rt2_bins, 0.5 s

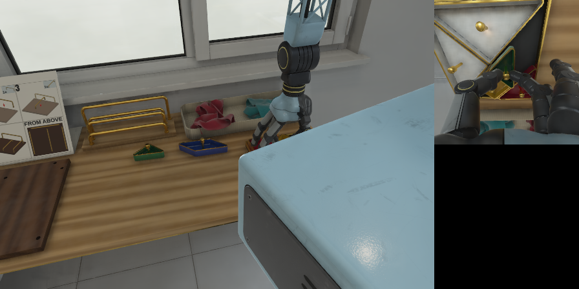R 591 -197 88, 0 0 -100, 33 95 0, 9, tips 0 -18 175, 30 95 177, 0 14 177, -30 95 176. Camera 63 298 611, 72 -35 -60, -46 -89 -4

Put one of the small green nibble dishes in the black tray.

0 126 128 121 131 124 128 255 128 128 128 128 128 128 128 128 128 128 128 128
